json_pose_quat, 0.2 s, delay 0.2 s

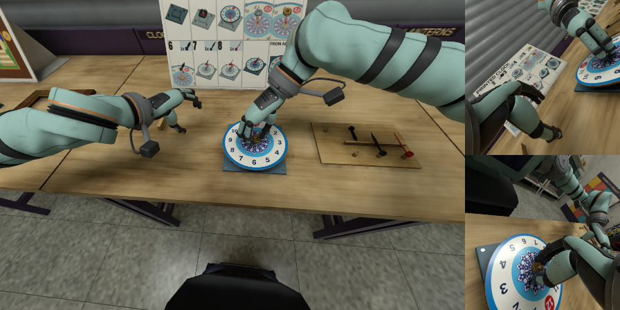R 509 -13 44, 0 -1 -100, -47 88 -1, 18, tips 12 24 104, 20 53 105, 6 56 105. L 549 154 62, 36 -19 -91, -82 41 -41, 60, tips 13 -3 104, 18 -75 105, 4 -75 105. Base. Camera 270 10 332, 54 8 -84, 10 -99 -4
{"right": {"position": [0.509, -0.013, 0.044], "rotation": [0.002, 0.241, -0.970, 0.004], "gripper": 0.018, "thumb": [0.012, 0.024, 0.104], "index": [0.020, 0.053, 0.105], "middle": [0.006, 0.056, 0.105]}, "left": {"position": [0.549, 0.154, 0.062], "rotation": [0.106, -0.512, 0.834, -0.179], "gripper": 0.060, "thumb": [0.013, -0.003, 0.104], "index": [0.018, -0.075, 0.105], "middle": [0.004, -0.075, 0.105]}, "base": [0.000, 0.000, 0.000]}

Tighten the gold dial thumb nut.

{"right": {"position": [0.509, -0.012, 0.043], "rotation": [-0.002, -0.104, -0.995, 0.002], "gripper": 0.001, "thumb": [0.013, 0.032, 0.102], "index": [0.019, 0.049, 0.104], "middle": [0.006, 0.052, 0.103]}, "left": {"index": [0.018, -0.076, 0.105], "middle": [0.004, -0.074, 0.105]}}
